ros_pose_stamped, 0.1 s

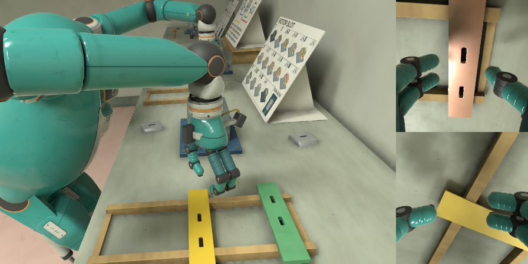R 384 -435 47, 0 0 -100, 39 -92 0, 48, tips 0 -34 130, 12 32 131, -12 32 131. L 502 226 62, 0 0 -100, 99 -11 0, 49, tips 0 33 146, 12 -32 146, -12 -33 147. Base. Camera 305 -941 401, 11 90 -43, 99 -15 -5
right_pose: {position: {x: 0.3839, y: -0.4348, z: 0.0475}, orientation: {x: -0.980, y: -0.198, z: -0.002, w: 0.001}}
right_gripper: {position: 0.0483}
right_thumb: {thumb_x: 0.0000, thumb_y: -0.0335, thumb_z: 0.1297}
right_index: {index_x: 0.0115, index_y: 0.0320, index_z: 0.1309}
right_middle: {middle_x: -0.0115, middle_y: 0.0317, middle_z: 0.1307}
left_pose: {position: {x: 0.5023, y: 0.2256, z: 0.0622}, orientation: {x: -0.744, y: -0.668, z: 0.000, w: 0.001}}
left_gripper: {position: 0.0487}
left_thumb: {thumb_x: 0.0000, thumb_y: 0.0335, thumb_z: 0.1456}
left_index: {index_x: 0.0115, index_y: -0.0321, index_z: 0.1465}
left_middle: {middle_x: -0.0115, middle_y: -0.0326, middle_z: 0.1469}
base: {forward: 0.0000, left: 0.0000, turn_left: 0.000}

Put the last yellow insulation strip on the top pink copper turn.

right_pose: {position: {x: 0.3795, y: -0.4442, z: 0.0465}, orientation: {x: -0.963, y: -0.270, z: 0.002, w: -0.001}}
right_gripper: {position: 0.0486}
right_thumb: {thumb_x: 0.0000, thumb_y: -0.0338, thumb_z: 0.1297}
right_index: {index_x: 0.0115, index_y: 0.0327, index_z: 0.1309}
right_middle: {middle_x: -0.0115, middle_y: 0.0315, middle_z: 0.1307}
left_pose: {position: {x: 0.5023, y: 0.2256, z: 0.0622}, orientation: {x: -0.744, y: -0.668, z: -0.001, w: 0.001}}
left_gripper: {position: 0.0492}
left_thumb: {thumb_x: 0.0000, thumb_y: 0.0337, thumb_z: 0.1457}
left_index: {index_x: 0.0115, index_y: -0.0319, index_z: 0.1465}
left_middle: {middle_x: -0.0115, middle_y: -0.0329, middle_z: 0.1470}
base: {forward: 0.0002, left: 0.0001, turn_left: 0.000}
